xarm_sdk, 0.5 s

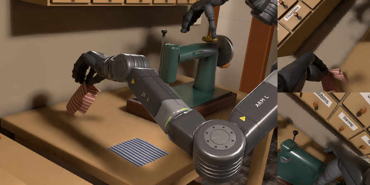R 473 1 272, 0 0 -100, 100 0 0, 96, tips 15 -12 123, 21 106 124, 4 106 125, -13 107 122, -28 104 102. L 585 402 134, 65 0 -76, -72 33 -61, 0, tips 15 -42 124, 22 -49 125, 4 -47 125, -12 -47 122, -28 -49 109. Camera -183 1167 445, 58 -76 -29, -78 -62 10
right.set_servo_cartesian([472.6, 1.1, 272.2, -179.8, 0.1, 90.1])
right.set_gripper_position(850)
right.move_thumb(14.9, -12.0, 123.1)
right.move_index(21.1, 105.6, 124.2)
right.move_middle(3.9, 106.3, 125.3)
right.move_ring(-12.6, 106.7, 121.6)
right.move_little(-28.2, 104.3, 102.2)
left.set_servo_cartesian([584.8, 402.1, 134.2, -141.4, 12.5, -105.1])
left.set_gripper_position(0)
left.move_thumb(14.9, -41.7, 124.3)
left.move_index(21.8, -49.3, 125.3)
left.move_middle(4.1, -46.7, 125.0)
left.move_ring(-12.2, -47.2, 121.7)
left.move_little(-27.8, -49.1, 109.3)

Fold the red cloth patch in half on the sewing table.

right.set_servo_cartesian([472.7, 1.1, 272.2, -179.9, 0.1, 90.0])
left.set_servo_cartesian([587.0, 400.0, 134.0, -135.6, 15.4, -105.5])
left.move_thumb(17.1, -60.0, 116.2)
left.move_index(20.1, -39.8, 121.1)
left.move_middle(4.7, -41.6, 122.2)
left.move_ring(-12.2, -47.9, 121.7)
left.move_little(-27.7, -49.3, 109.3)
